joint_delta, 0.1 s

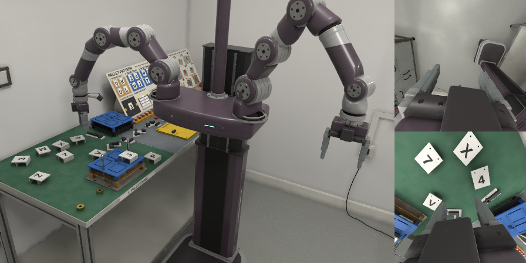R joints 83 40 43 64 1 33 -50, 111 -623 125, 1 1 -100, -56 -83 -1, 68. L joints 72 23 1 116 0 41 -72, 173 528 324, 0 0 -100, 0 -100 0, 94. Torso joints 849. Base. Camera 1167 548 817, -80 -42 -43, -48 88 4

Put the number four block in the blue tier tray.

R515615430392491561422500 L500499500501499499501500 B500500500
